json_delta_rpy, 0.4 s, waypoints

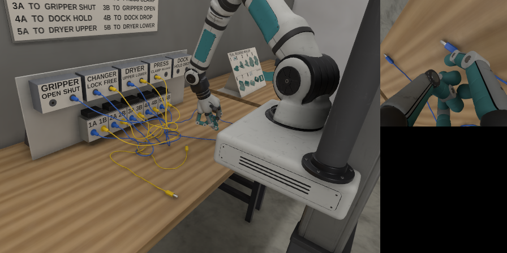R 420 -265 81, -36 -30 -88, 93 -9 -35, 32, tips 0 28 99, 15 -5 147, 16 22 108, -10 13 147, 15 4 118. Base. Camera -81 675 593, 51 -74 -45, -80 -60 9

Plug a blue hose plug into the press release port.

{"arm": {"position": {"x": 17.5, "y": 12.7, "z": -20.9}, "rotation": {"roll": 1.0, "pitch": 2.9, "yaw": -4.7}, "thumb": {"thumb_x": 0.0, "thumb_y": -0.6, "thumb_z": 1.3}, "index": {"index_x": 0.2, "index_y": -0.1, "index_z": 0.1}, "middle": {"middle_x": -0.1, "middle_y": 0.2, "middle_z": 0.2}, "ring": {"ring_x": -0.3, "ring_y": -0.3, "ring_z": 0.2}, "little": {"little_x": 2.0, "little_y": 1.3, "little_z": -2.7}}, "base": {"forward": -0.4, "left": -0.4, "turn_left": 0.0}}
